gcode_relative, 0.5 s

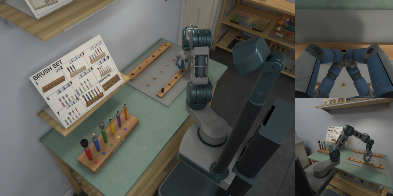R 468 -379 65, 0 0 -100, 70 71 0, 14, tips 0 -15 156, 16 0 157, 0 18 157, -17 0 157. Base. Camera -86 751 1184, 39 -52 -76, -80 -60 0

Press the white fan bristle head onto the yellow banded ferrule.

G91 G1 X-1.4 Y36.3 Z65.5 A0.0 B0.0 C0.0 S0.1
M100 (middle) 0.0 -0.9 -0.9
